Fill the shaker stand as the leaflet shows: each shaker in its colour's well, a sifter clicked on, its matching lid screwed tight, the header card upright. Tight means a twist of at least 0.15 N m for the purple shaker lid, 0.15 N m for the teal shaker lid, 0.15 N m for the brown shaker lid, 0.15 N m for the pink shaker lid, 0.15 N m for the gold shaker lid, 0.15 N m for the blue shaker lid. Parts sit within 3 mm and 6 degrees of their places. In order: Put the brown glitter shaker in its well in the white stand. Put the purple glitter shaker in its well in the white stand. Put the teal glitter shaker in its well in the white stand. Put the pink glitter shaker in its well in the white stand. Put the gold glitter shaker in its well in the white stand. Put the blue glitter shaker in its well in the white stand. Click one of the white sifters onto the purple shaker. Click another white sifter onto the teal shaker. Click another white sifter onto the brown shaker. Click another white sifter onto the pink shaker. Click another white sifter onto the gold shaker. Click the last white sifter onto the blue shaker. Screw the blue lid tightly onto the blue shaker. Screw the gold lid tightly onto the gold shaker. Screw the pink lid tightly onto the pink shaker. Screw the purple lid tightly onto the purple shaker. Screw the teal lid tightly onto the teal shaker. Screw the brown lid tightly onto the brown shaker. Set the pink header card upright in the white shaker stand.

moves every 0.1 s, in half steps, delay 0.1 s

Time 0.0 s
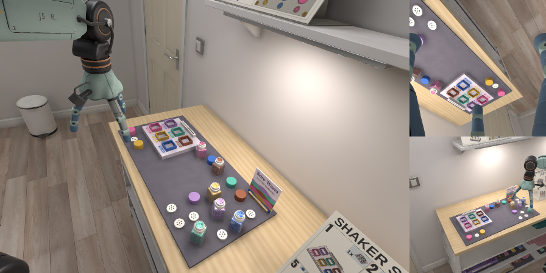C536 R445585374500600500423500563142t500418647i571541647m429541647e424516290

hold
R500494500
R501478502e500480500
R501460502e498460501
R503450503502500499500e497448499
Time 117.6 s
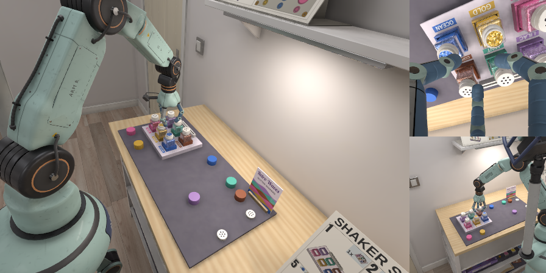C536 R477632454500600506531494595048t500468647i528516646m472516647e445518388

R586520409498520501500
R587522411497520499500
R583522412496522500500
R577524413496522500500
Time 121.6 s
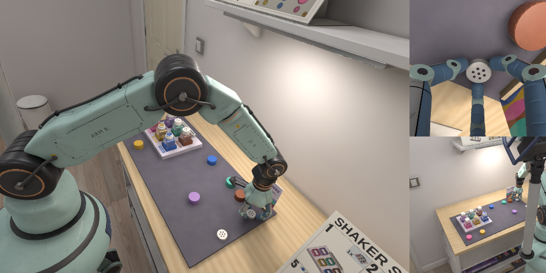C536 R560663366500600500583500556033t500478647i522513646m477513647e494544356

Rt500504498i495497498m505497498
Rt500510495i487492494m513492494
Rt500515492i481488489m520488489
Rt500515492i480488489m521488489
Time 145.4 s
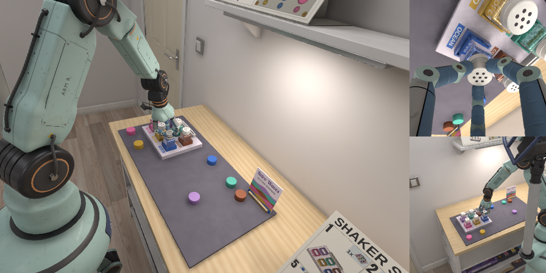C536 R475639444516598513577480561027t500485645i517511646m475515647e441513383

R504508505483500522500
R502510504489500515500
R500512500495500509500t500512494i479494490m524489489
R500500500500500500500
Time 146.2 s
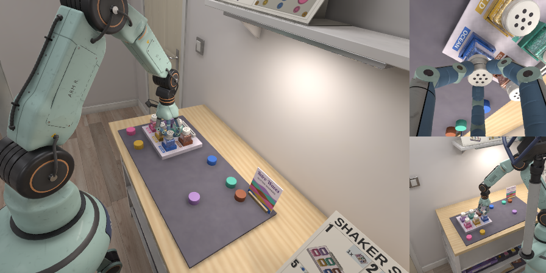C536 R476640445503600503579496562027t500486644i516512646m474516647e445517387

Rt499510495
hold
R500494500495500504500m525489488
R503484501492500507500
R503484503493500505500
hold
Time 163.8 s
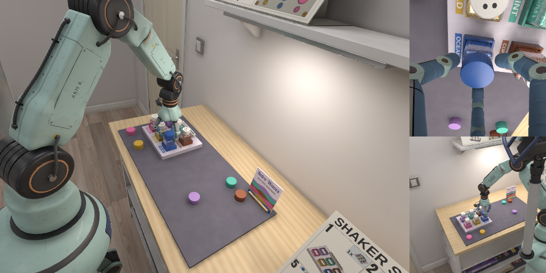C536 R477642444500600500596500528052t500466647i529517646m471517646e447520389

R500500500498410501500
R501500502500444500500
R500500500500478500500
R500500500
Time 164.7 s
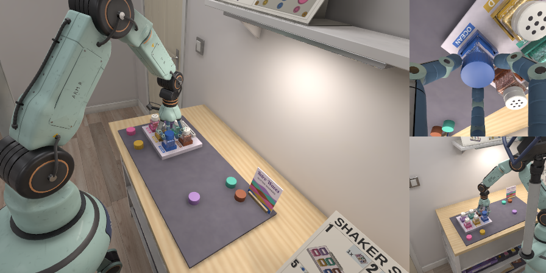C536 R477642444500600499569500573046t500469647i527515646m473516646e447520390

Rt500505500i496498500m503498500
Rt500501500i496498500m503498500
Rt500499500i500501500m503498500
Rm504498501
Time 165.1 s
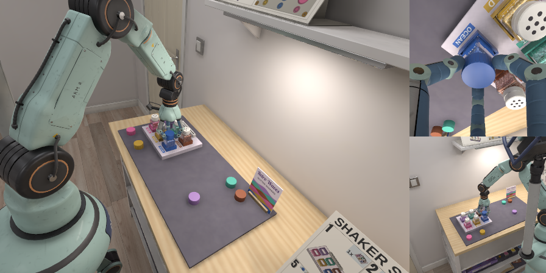C536 R477642444500600499569500572040t500473647i525515647m476514646e447520389

Rt500506498i494497498m504498499
Rt500514495i484490493m513493494
Rt500518493i479487490m518490490
hold
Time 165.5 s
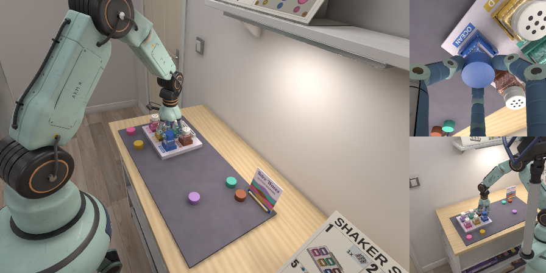C536 R477642444500600499569500572037t500473647i524514646m478513647e447520389

Rm517490491
hold
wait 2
R502500499500546500500
R502500499500592500500
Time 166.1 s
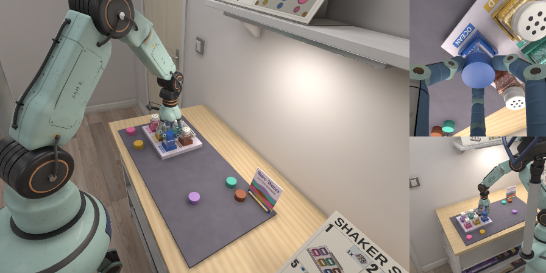C536 R477643444500600499572501570036t500474646i524514646m479513646e447520390

R502500499500608500500t500517493i479487490m518489490
R502500499502608499500t500519492i476486488m520487488
R502500499501608497500t500521491i474485486m523486487
R500500500499610498500t500522490i473484485m524486486
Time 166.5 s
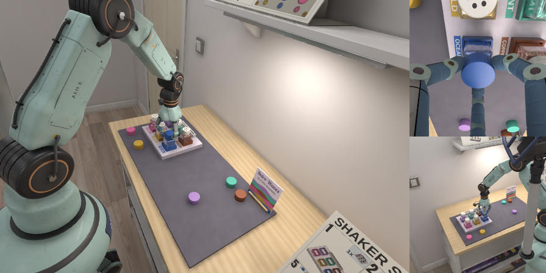C536 R477643444500600500600500497036t500474646i524513646m479512646e447520389

R501500502500608500500
R501500502500604500500
R500500500500582500500
R500500500499558498500
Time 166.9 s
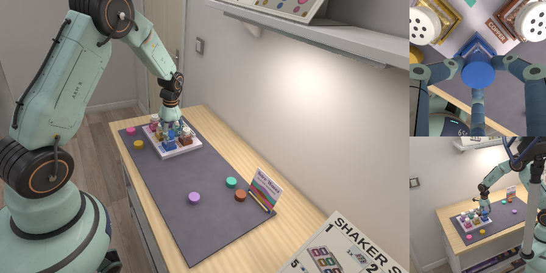C536 R477643444499600500569500427035t500474646i523513646m479512646e447520389

R500500500499546498500
R500500500501544497500
R500500500502544499500
R502500499500542500500i472486484m522484486
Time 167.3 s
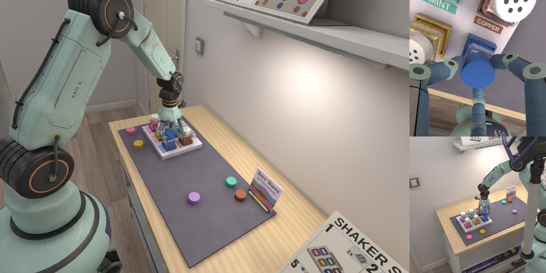C536 R477643444500600500539500408036t500474646i525512646m481514645e447520389

R503502501500534500500
R503502501499522498500i471488485m520483487
R502502499499516498500
R500502500500516500500
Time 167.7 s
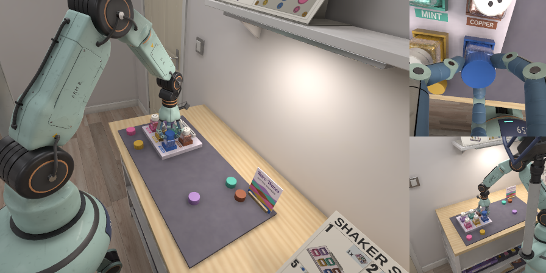C536 R477643445500600500519500402036t500474646i525511646m481514645e447520389

R502500499500494500500i470489485m519482487
R502500499500488500500
Ri469489484m519481487
hold
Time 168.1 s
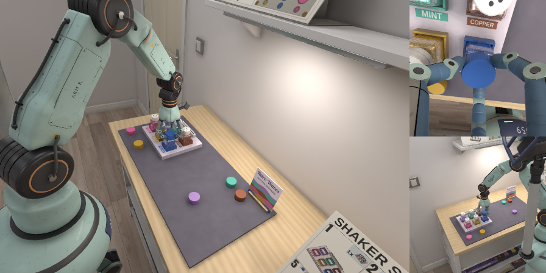C536 R477643444500600501520501402036t500474646i525512646m481513645e447520389

hold
Rt500511496i483494494m510490495
R503500501t500501500i500499500m501500500
Rt500498500i502501500m498501500
Rt500496500i503502500m497502500
Rt500491499i507505499m490504500
Rt500490500i506506500m488504501
Rt500494500i503504500m492503501
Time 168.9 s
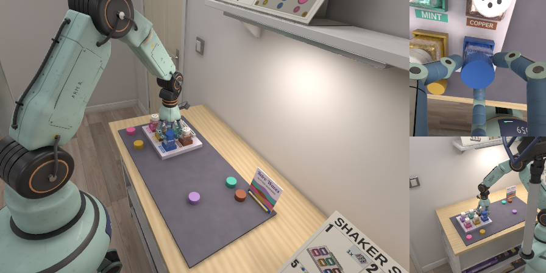C536 R477643445500600500520500402046t500469646i529514647m476516646e447520389

Rm496501500
R499486498m499500500
R499460498
R481448501500486500500
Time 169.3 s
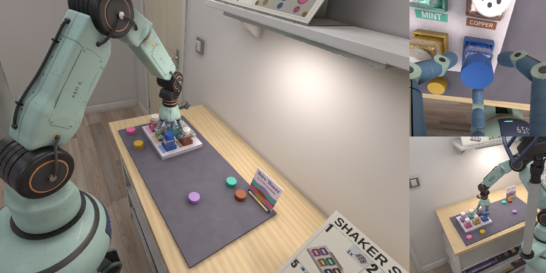C536 R477642445500600500520500402058t500463646i532518647m468519646e447519389

R448454506500464500500
R424478509498438501500
R419508509498420501500
R421526506500410500500
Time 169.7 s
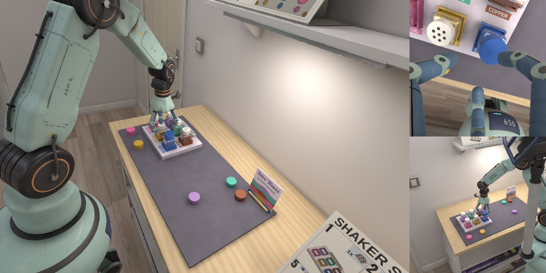C536 R468633445500600500544500410058t500463646i532518647m468519646e440514385

R420532505500408500500
R420538505500410500500
R420548505499412503500
R439556503499430503500
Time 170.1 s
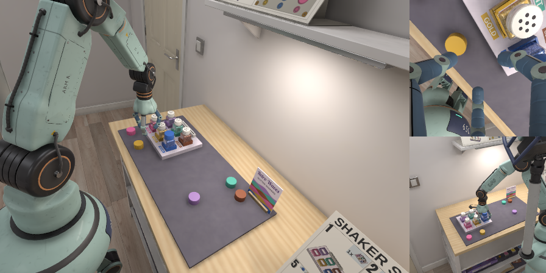C536 R450640447501600500591499459058t500463646i532518647m468519646e434514388

R466562501501460502500
R487548501501486502500
hold
R500504500
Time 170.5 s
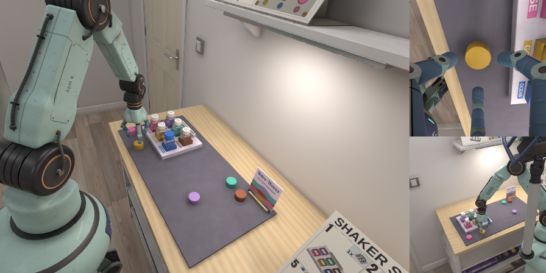C536 R441651447500600499600500492058t500463646i532518647m468519646e433519396

hold
hold
R501520502
R502540504502500499500
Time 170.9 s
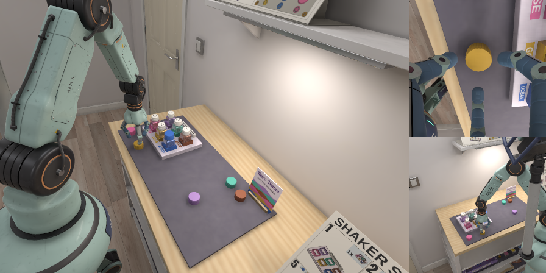C536 R441652447500600500600500492058t500463646i532518647m468519646e433520396

R502544504
R502536504
R501520502
hold
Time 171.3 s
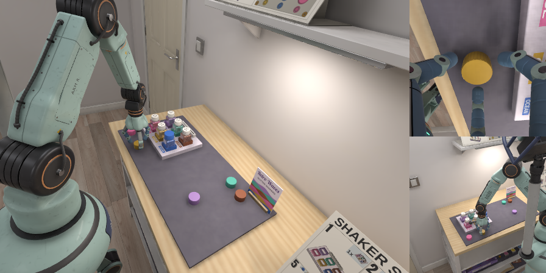C536 R442660448500600500600500492058t500463646i532518647m468519646e434524401

hold
Rt500505500i495498500m504498500
hold
Rt500505500i495498500m504498500
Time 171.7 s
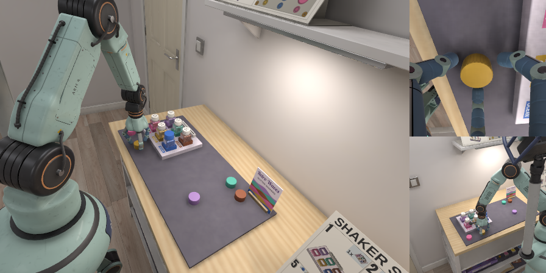C536 R442661448500600500600500492054t500465646i530517647m470518646e434525402

Rt500505500i496497500m504497500
Rt500505500i496497500
Rt500505500i496497500m503498500
Rt500505500i496498500m504498500
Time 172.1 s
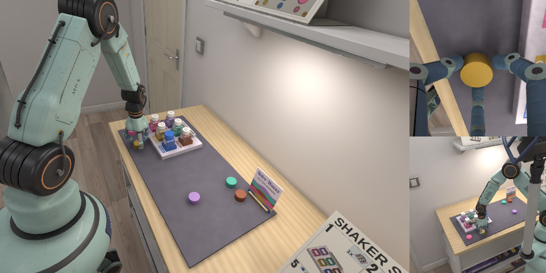C536 R442661448500600500600500492043t500471646i525514647m474515646e434525402

Rt500499500i495498500m504498500
Rt500503499i496498499m503498499
Rt500509497i489493495m511493496
Rt500516494i482490491m518490492
Rt500517493i480489489m520488490
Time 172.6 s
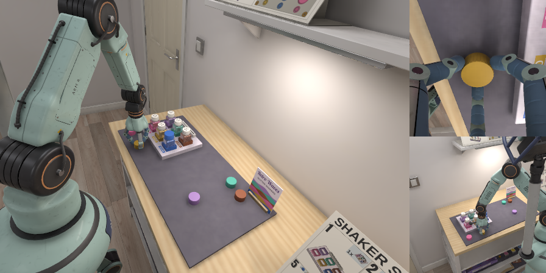C536 R442661448500600500600500492038t500473646i523513647m475514647e434525402

hold
R500494500i481489490
R502468499
R502442499500496500500
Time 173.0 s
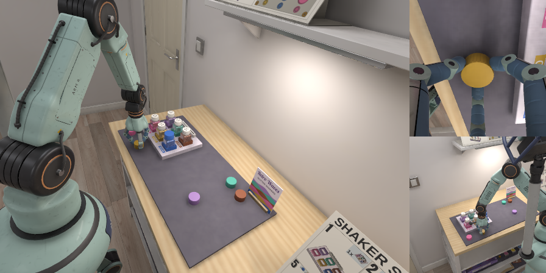C536 R442661448500600500600500492036t500474646i522512646m476514646e434524402

R504440500500470500500
R506450504498442501500
R507462506498428501500
R507472506500422500500
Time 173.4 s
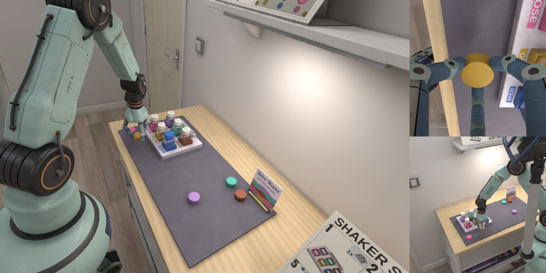C536 R442649448500600501599500514036t500474646i522512646m476514646e433518394

R508478503500420500500
R510480504499418498500
R511480506499418498500
R511482506500420500500
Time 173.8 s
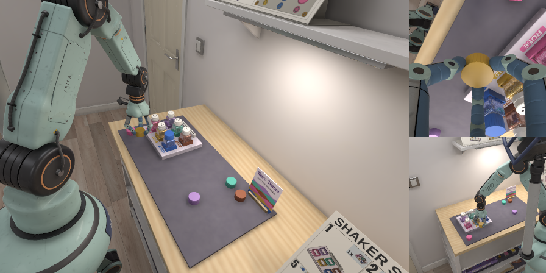C536 R444643449500600500574500568036t500474646i522512646m476514646e433516392

R512482508500418500500
R513484505500418500500
R513486505500420500500
R514488507500420500500
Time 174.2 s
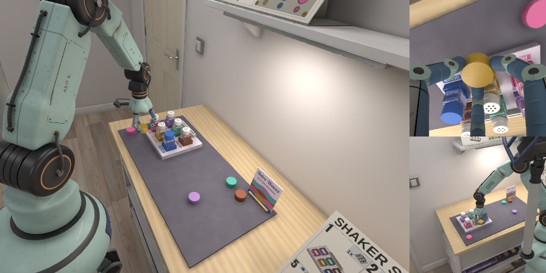C536 R447639451500600501521500598036t500474646i522512646m476514646e433515390

R515488509499418498500
R515490509499418498500
R515490509500418500500
R515490509500420500500
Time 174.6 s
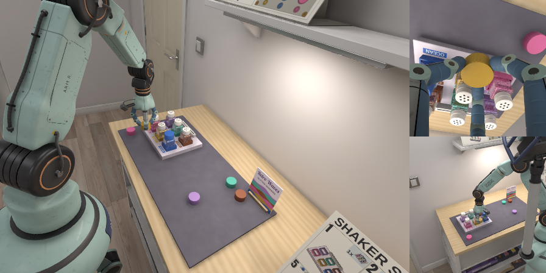C536 R450637452500600500461500592036t500474646i522512646m476514646e434516390

R517492510499420498500
R519494510499418498500
R519496510500418500500
R520496511500418500500
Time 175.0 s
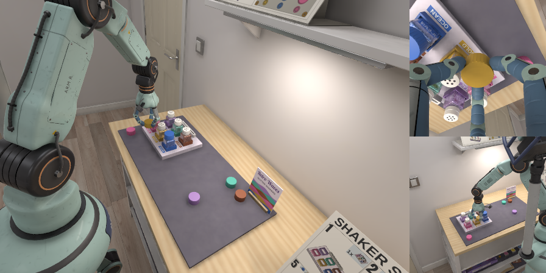C536 R454635454500600500415500553036t500474646i522512646m476514646e435516390

R519494510500418500500
R519494510500420500500
R520494511500420500500
R519496514500418500500
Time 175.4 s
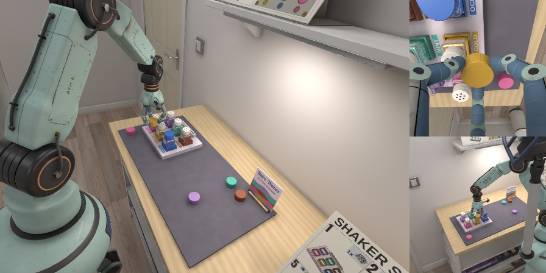C536 R458634457500600500400500495036t500474646i522512646m476514646e437517391

R522496512499418498500
R527498513499422498500
R530500516500430500500
R530502516500446500500
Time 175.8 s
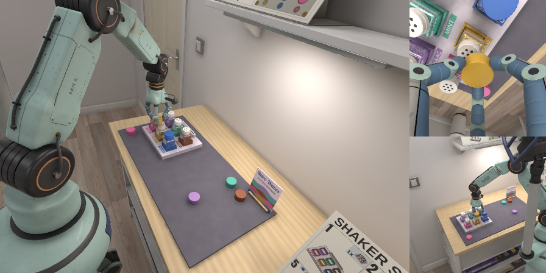C536 R463633459500600499421500439036t500474646i522512646m476514646e439519393

R519502510502470499500
R508502503
hold
R500500500500500500500
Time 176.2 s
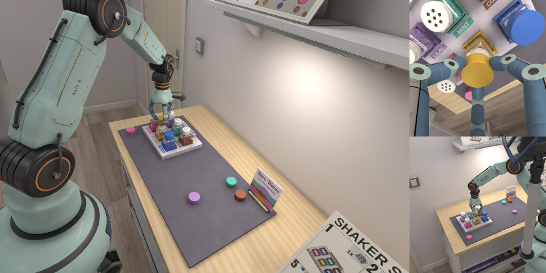C536 R467633462500600500440500420036t500474646i522512646m476514646e441521395

hold
R500500500498500501500
R498504501495500504500
R499510503492500507500
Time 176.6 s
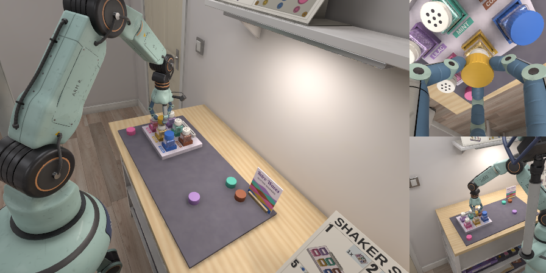C536 R467633462500600499440499420036t500474646i522512646m476514646e441521395

R500514504489500509500
R500512504489500509500i482489491m519488490
R499512503489500509500
R500510500490500506500
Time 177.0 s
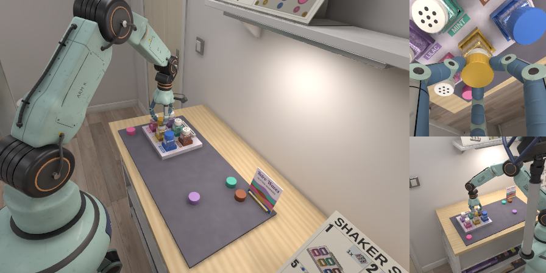C536 R467636462493599491440489421036t500474646i522512646m477514646e444526399

R498508496493500505500
R495504493500500500500
R494504491510500492500
R493504494518500486500
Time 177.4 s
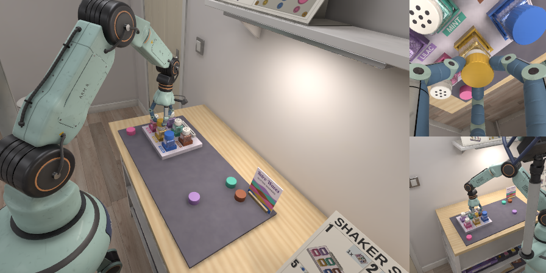C536 R466638461492599489440486421036t500474646i522512646m477514646e445528401

R494506496517500489500
R497506499511500491500
R500510500507500495500
R500510500
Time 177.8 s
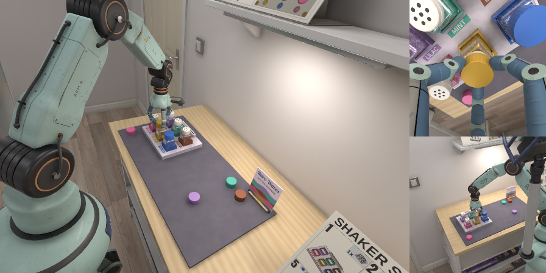C536 R465639461500600500440500420036t500474646i522512646m477514646e442523397

R502512499500500500500
R502514499m518487490
R500514500
R499506498
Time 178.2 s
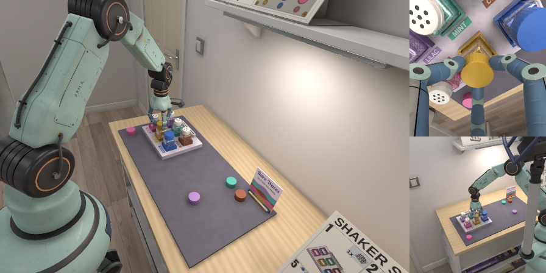C536 R466641461500600500440500420036t500474646i522512646m477513646e442524398

hold
hold
R499506498498546501500
R499506498498592501500i482491491m517488491
R499506498498608501500
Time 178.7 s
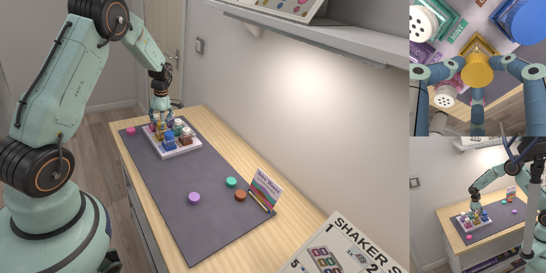C536 R466641461500600500423500436036t500474646i522511646m477513645e442524398

R499506498500610500500
R499506498500610500500
R499506498498610501500
R498506501498612501500
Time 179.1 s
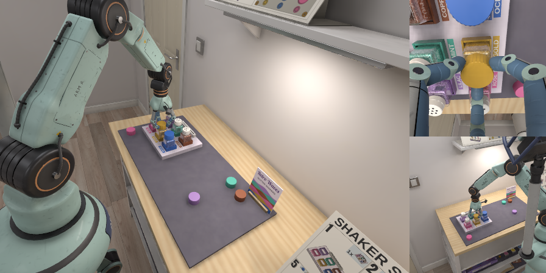C536 R466641461501600500401501511036t500474646i522512646m476513645e442524398

R498506501498612501500
R500506500498612501500
R501506502500612500500
R501506502500612500500
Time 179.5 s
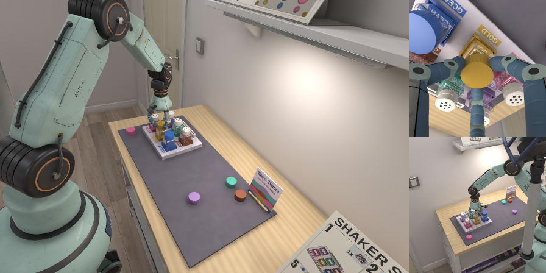C536 R466641461500600499442501581036t500474646i522512646m476513645e442524398

R500504500500610500500
R500506500500610500500
R500506500501608502500i483489492m518488491
R500506500501610502500
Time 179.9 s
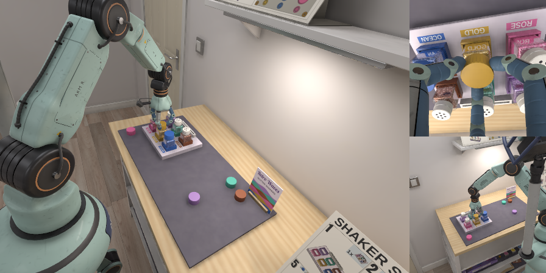C536 R465641461500600500519500598036t500474646i522512646m476513645e442524398

R500506500498612501500
R500506500498610501500
R500506500500612500500
R499504498500610500500
